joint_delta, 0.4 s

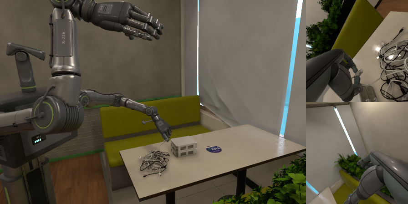R joints 96 15 93 32 -110 85, 676 28 853, 32 79 -52, 94 -31 11, 114, tips 18 -13 147, 25 124 148, 5 125 149, -15 125 145, -33 123 122. L joints -13 76 101 -94 38 130, 500 645 158, 26 26 -93, -73 68 -2, 3, tips 21 -41 127, 22 -70 129, 8 -54 74, -12 -51 66, -26 -50 60. Torso joints 769. Camera 983 -574 783, -42 88 -24, 91 42 -5

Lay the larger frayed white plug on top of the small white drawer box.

L614476379405572639497t501495498i501505498m500500500r500501501l501501500
